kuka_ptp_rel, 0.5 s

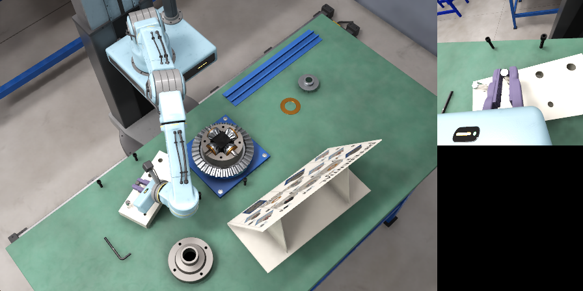R joints 24 64 -11 57 -86 136 -93, 491 -366 74, -87 -24 -43, -25 97 -1, 13. Torso joints 486. Base. Camera 1176 -578 1453, -39 30 -87, 66 75 -4

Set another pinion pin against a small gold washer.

PTP_REL {A1 -0.70, A2 -4.95, A3 0.44, A4 2.56, A5 0.81, A6 -1.61, A7 -1.57}
GRIP(8.5)
